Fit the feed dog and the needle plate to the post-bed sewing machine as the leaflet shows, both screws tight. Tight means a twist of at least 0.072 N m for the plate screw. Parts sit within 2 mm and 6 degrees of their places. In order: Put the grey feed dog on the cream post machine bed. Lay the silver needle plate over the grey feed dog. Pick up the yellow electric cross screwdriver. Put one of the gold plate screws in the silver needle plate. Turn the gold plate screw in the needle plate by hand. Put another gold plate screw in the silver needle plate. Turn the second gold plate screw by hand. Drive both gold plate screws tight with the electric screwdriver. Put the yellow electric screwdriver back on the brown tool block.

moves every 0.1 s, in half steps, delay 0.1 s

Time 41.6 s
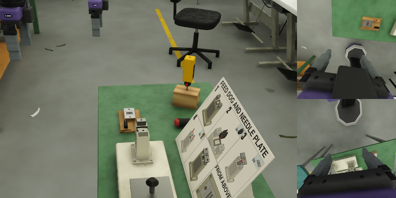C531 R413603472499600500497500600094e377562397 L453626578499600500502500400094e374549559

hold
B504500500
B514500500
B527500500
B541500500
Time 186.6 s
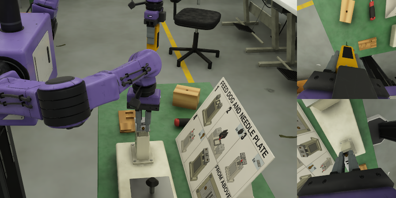C531 R499663464499600498400499499016e459594393 L509636578499600501467500405047e430549573

R500498498500412500500
R500498500500414500500
R498498500500414500500
R498500500500412500500
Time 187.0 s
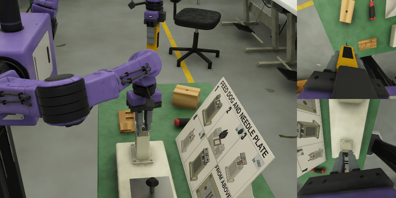C531 R499663464500600498411499454016e459593393 L509636578499600501467500405047e430549573

R498500500500412500500
R498500500500412500500
R500500502500412500500
R500500500500412500500
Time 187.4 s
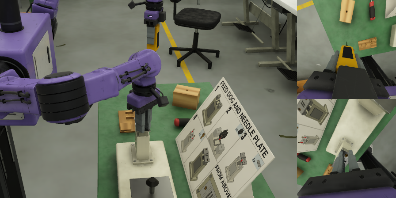C531 R499663464501600498446499416016e458592393 L509636578499600501467500405047e430549573

R500500500500412500500
R500498500500414500500
R498498500500414500500
R498498500500414500500
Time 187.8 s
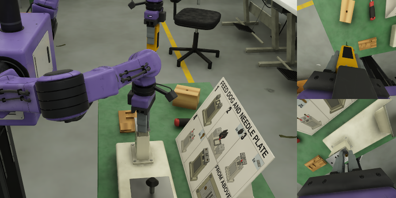C531 R500663464502600499490499401016e458591394 L509636578499600501467500405047e430549573

R498500498500412500500
R500500498502412500500
R500500500502412500500
R500500500500412500500
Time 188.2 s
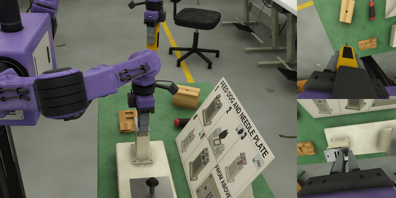C531 R500663465502600500530499405016e458590394 L509636578499600501467500405047e430549573

R500500500500412500500
R500500500500412500500
R500498500500412500500
R500498500500424500500
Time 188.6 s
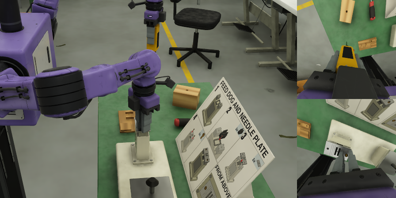C531 R500663465502600501570499428016e458589394 L509636578499600501467500405047e430549573

R500498500500450500500
R500500500500474500500
hold
hold
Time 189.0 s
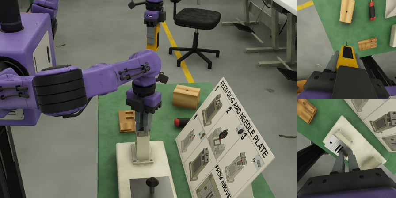C531 R500663465501600501587499450016e458589394 L509636578499600501467500405047e430549573

hold
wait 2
R498500500500500500497
hold
R498500500500500500497
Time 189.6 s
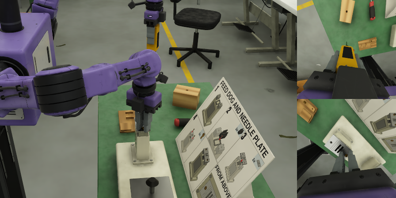C531 R500663465501600501587499451013e458589394 L509636578499600501467500405047e430549573

hold
R498498498500500500497
hold
hold
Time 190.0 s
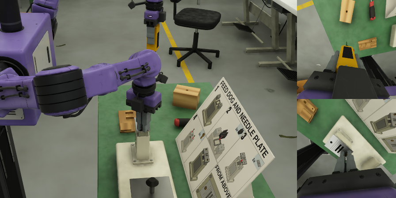C531 R500663465501600501587499451008e458589394 L509636578499600501467500405047e430549573

hold
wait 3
R500500500
hold
hold
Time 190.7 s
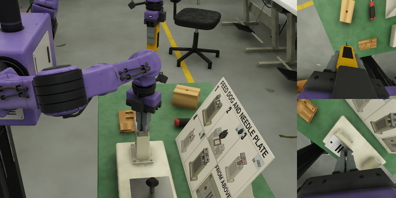C531 R500663465501600501587499451008e458589394 L509636578499600501467500405047e430549573

hold
hold
hold
hold
hold
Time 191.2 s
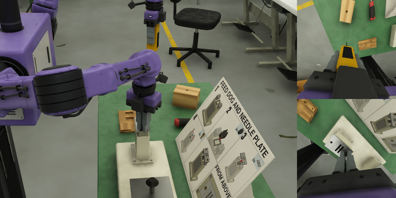C531 R500663465501600501587499451008e458589394 L508636578499600501467500406047e430549573

hold
R500500498500512500500
R500500498500536500500
R500500498500560500500
R500498500500578500500
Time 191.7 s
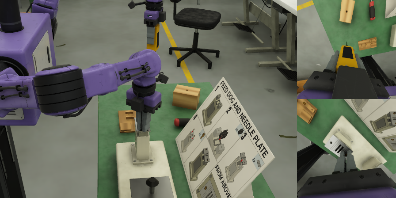C531 R500663465501600501582499443008e458589394 L508636578499600501467500405047e430549573

R500498500500584500500
R500498500500588500500
R500498500500588498500
R500498500500588498500
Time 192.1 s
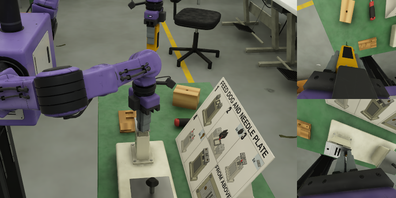C531 R500663465501600500545499411008e458589394 L509636578499600501467500405047e430549573

R500498500500588498500
R500498500500586500500
R500498498500588500500
R500498498500588500500
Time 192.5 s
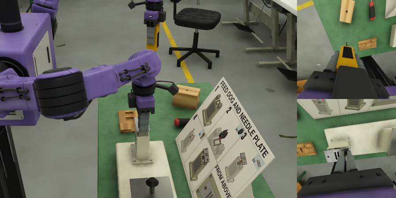C531 R500663465502600499500499400008e458590394 L509636578499600501467500405047e430549573

R500498498500576500500
R500498500500552500500
hold
hold
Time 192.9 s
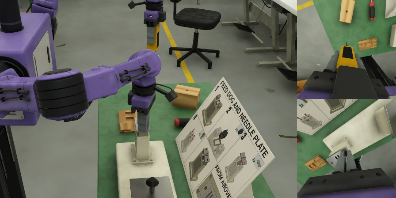C531 R500663464501600499468499405008e458591394 L508636578499600501467500405047e430549573

hold
hold
hold
R498500500500500500508
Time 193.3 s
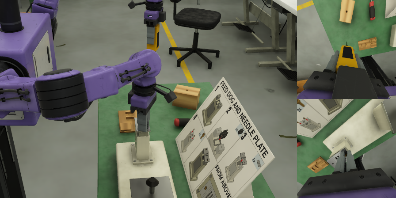C531 R500663464501600499466499406008e458591394 L508636578499600501467500405047e430549573

hold
R498500500
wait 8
R500484500
R500470502
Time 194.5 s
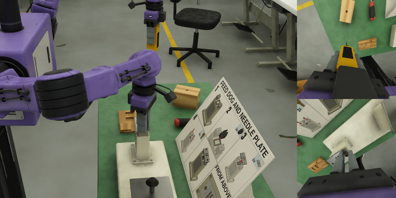C531 R500662464501600499466499406016e458590394 L509636578499600501467500405047e430549573

R497456510
R495454524500498500504
R493456550
R492462576
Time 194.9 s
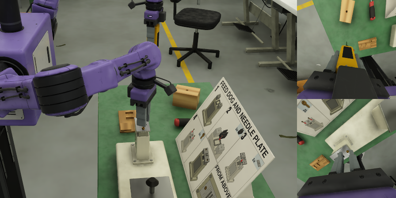C531 R499656467501600499467499406020e458588395 L508636578499600501467500405047e430549573

R491474594
R488486602
R490498602
R491506600502500500503
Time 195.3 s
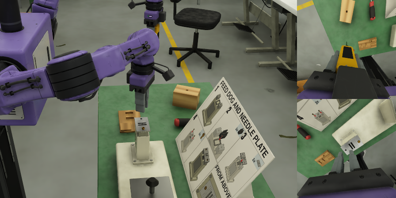C531 R498653484501600498467499406022e464585407 L509636578499600501467500405047e430549573

R491516600
R489522600502500500495
R489530600
R489536596
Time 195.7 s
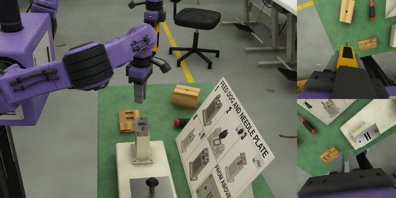C531 R496656497500600499467499406018e470586419 L509636578499600501467500405047e430549573

R489538590
R490540582
R490542574
R492548568
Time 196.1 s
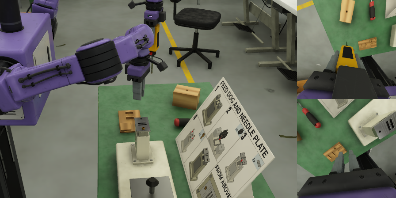C531 R495662510500600499467499406018e473590432 L509636578499600501467500405047e430549573

R495556562
R495564558
R497572554
R495578552
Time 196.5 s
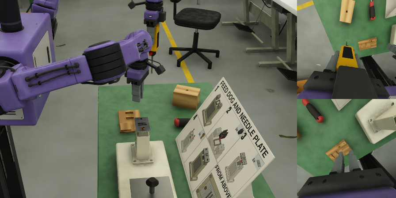C531 R494673521500600499467499406018e475596441 L509636578499600501467500405047e430549573

R495586548
R496592544
R496590536
R496584528
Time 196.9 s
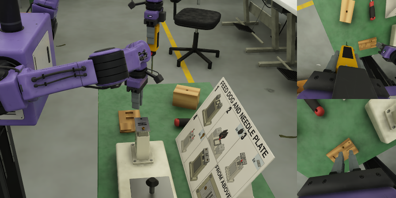C531 R494685527500600499467499406018e476604449 L509636578499600501467500405047e430549573

R497568518
R495550512
R496530506
hold
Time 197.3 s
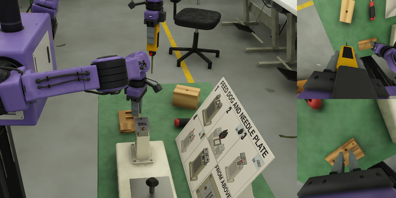C531 R493694529500600499467499406018e476610453 L509636578499600501467500405047e430549573

R500504502
hold
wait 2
R500502498
R500508498500500498503
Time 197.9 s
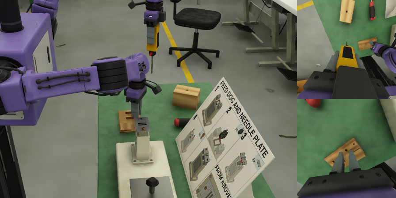C531 R493695530501600499467499406018e476610453 L509636578499600501467500405047e430549573

R500514498
R502518498500500500494
R504522500
R504524498
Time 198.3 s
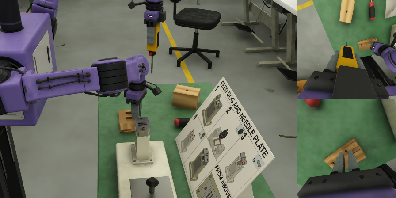C531 R493697529501600499467500406015e476612453 L508636578499600501467500405047e430549573

R504524498
R502520498
R502516498
R500512500
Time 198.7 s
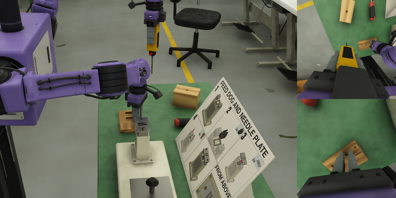C531 R494701529501600499467499406015e476614454 L509636578499600501467500405047e430549573

R500508500
hold
hold
hold
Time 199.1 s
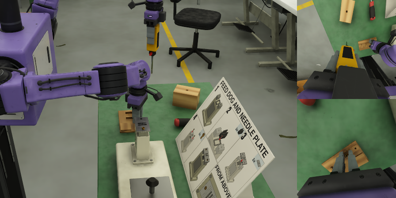C531 R494702529501600499467499406015e476615454 L509636578499600501467500405047e430549573

R500498500500500500494
hold
hold
R500500498500500500497
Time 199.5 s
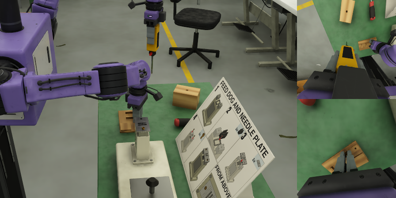C531 R494701529501600499467499406009e476615454 L509636578499600501467500405047e430549573

hold
hold
R498500500
hold
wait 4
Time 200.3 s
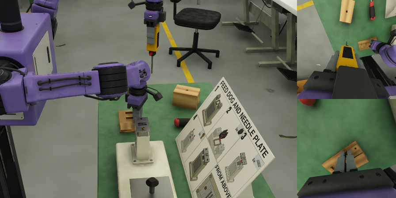C531 R494702529501600499467499406008e476615454 L509636578499600501467500405047e430549573

hold
R500496498
R500494498
R500488498
R500486498
R498480498
R498474498e500480498
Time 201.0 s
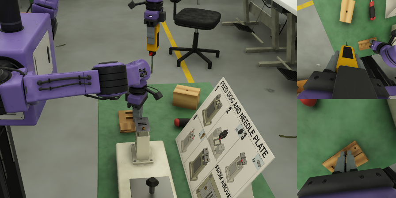C531 R494700529501600499467499406008e476613454 L509636578499600501467500405047e430549573

R498466500
R500458500
R500446496500502498500
R500432492
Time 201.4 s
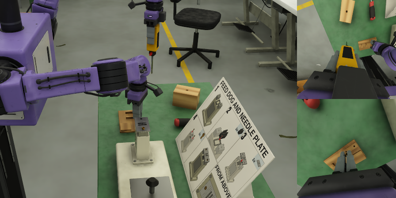C531 R494695529501600499467500406008e476609453 L509636578499600501467500405047e430549573

R503418486
R501408482
R501400474
R500396468
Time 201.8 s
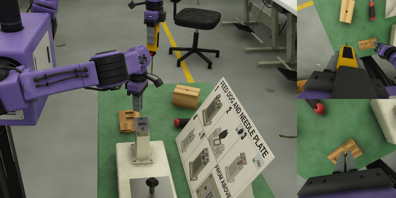C531 R495683527502600499466500406008e476602448 L509636578499600501467500405047e430549573

R498398460
R498402456
R503414450
R503426444
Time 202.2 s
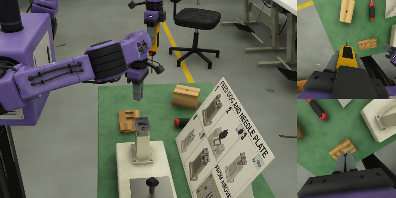C531 R495667521502600500466500406008e474593441 L509636578499600501467500405047e430549573

R503440436
R502452428
R503460416
R505466406
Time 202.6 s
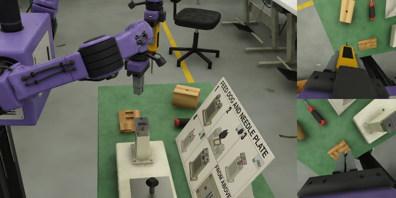C531 R495658512502600499466500406008e472588431 L509636578499600500467500405047e430549574

R508474398
R508482396
R508496396
R507506400
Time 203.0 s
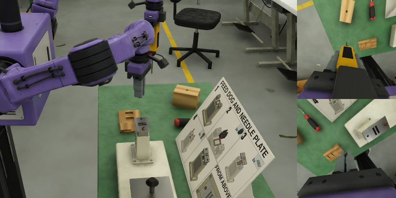C531 R496654497502600500466500406008e468586416 L509636578499600501467500405047e430549573

R505516410
R502522424
R499524442
R500520458
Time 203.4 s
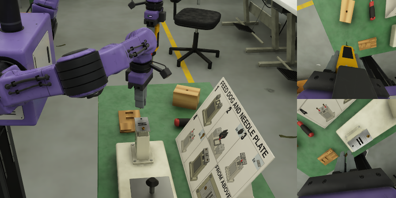C531 R497656483502600500466500406008e465587406 L509636578499600501467500405047e430549573

R499514474
hold
hold
hold
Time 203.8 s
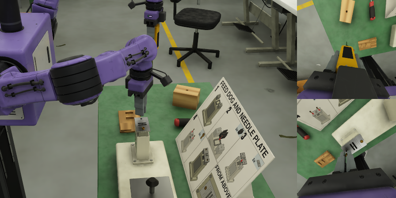C531 R497658479502600499466500406008e464588403 L509636578499600501467500405047e430549573

hold
R500502500
R500504500
R502506498
R502508498
R502508496
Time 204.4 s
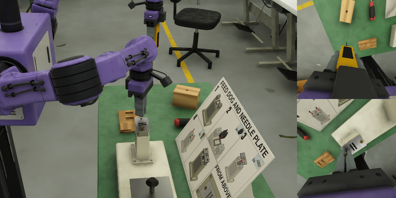C531 R497659479502600499466500406008e464588404 L509636578499600501467500405047e430549573

R502510498
R502508498
R502506498
hold
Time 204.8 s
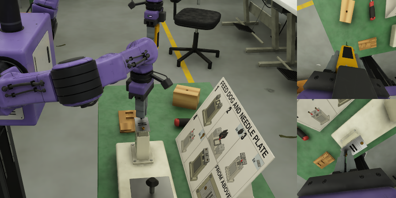C531 R498661479502600499466500406008e464589404 L509636578499600501467500405047e430549573

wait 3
R498502500
hold
hold
R500502500
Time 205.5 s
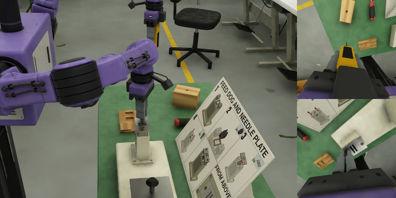C531 R498661479502600499466500406008e464589404 L509636578499600501467500405047e430549573

R500502500
R500504500
R498504500
hold
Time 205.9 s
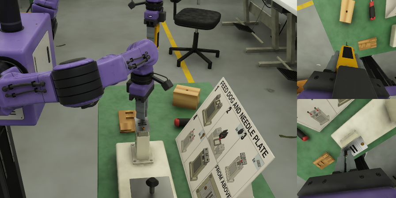C531 R498662479502600499466500406008e465589404 L509636578499600501467500405047e430549573

R498502500
R498502500
R500504500
hold
hold
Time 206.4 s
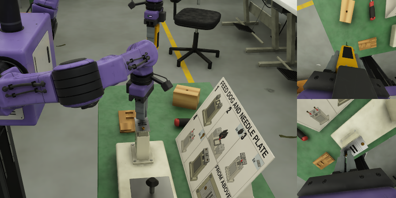C531 R498662479502600499466500406008e465590404 L509636578499600501467500405047e430549573

R500502500
hold
R500502500
hold
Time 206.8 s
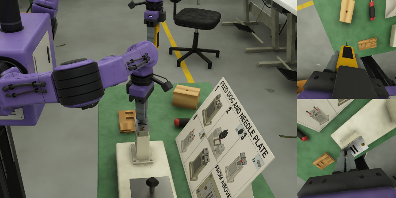C531 R498663479501600499466500406008e465590404 L509636578499600501467500405047e430549573

R500500500
hold
hold
hold
hold
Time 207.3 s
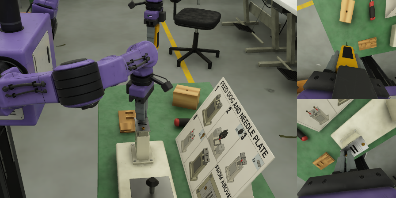C531 R498663479502600499466500406008e465590404 L508636578499600501467500405047e430549573

hold
hold
R500500498
hold
hold
hold
hold
hold
hold
R500500500
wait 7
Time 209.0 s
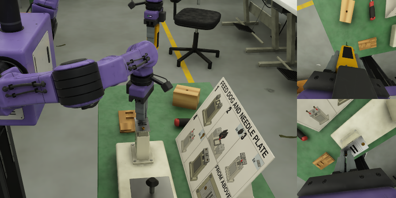C531 R498663479501600499466500406008e465590404 L508636578499600501467500406047e430549573

hold
R500500500500508500500
R500500500500520500500
R500500500500532500500
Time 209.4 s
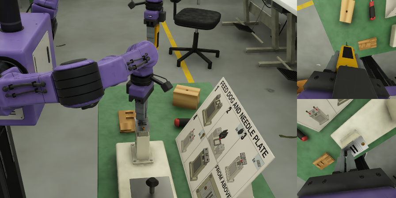C531 R498663479501600499463500407008e465590404 L508636578499600501467500405047e430549573

R500500500500538500500
R500500500500542500500
R500500500500544500500
R500500500502544500500
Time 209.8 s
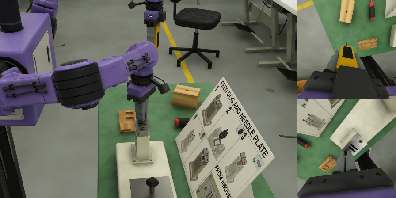C531 R498663479501600499444499417008e465590404 L508636578499600501467500406047e430549573

R500500500502544500500
R500500500500544500500
R500500500500544500500
R500500500500544500500
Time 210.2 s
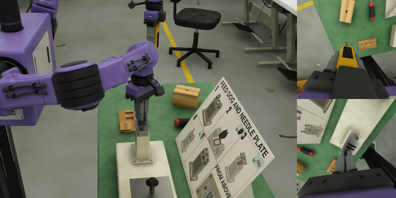C531 R498663479501600499426500432008e465591404 L508636578499600501467500405047e430549573

R500500500500544500500
R500500500500542500500
R500500500500542500500
R500500500500542500500
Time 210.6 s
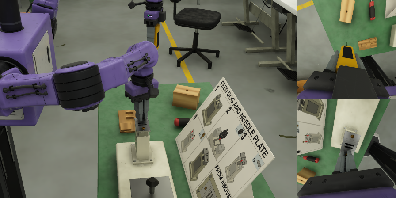C531 R498663479500600499413500451008e465591403 L508636578499600501467500405047e430549573

R500500500500544500500
R500500500500544498500
R500500500500544498500
R500500500500536500500
